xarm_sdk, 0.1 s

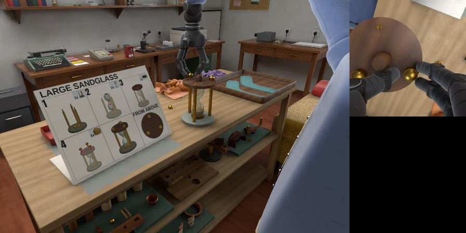R 682 -189 217, 0 0 -100, 96 29 0, 26, tips 0 -25 176, 15 24 178, -15 24 178. Base. Camera 24 578 493, 63 -64 -44, -71 -70 -1
arm.set_servo_cartesian([682.5, -188.5, 216.9, -179.8, -0.1, 106.7])
arm.set_gripper_position(147)
arm.move_thumb(0.0, -25.2, 176.4)
arm.move_index(15.2, 23.6, 178.4)
arm.move_middle(-15.2, 23.8, 178.1)
base.move(0.0, 0.0, 0.0)

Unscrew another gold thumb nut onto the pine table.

arm.set_servo_cartesian([682.7, -188.8, 216.8, -179.9, -0.1, 106.7])
arm.set_gripper_position(91)
arm.move_thumb(0.0, -20.2, 176.4)
arm.move_index(15.2, 17.7, 178.4)
arm.move_middle(-15.2, 18.6, 178.1)
base.move(0.0, 0.1, 0.0)
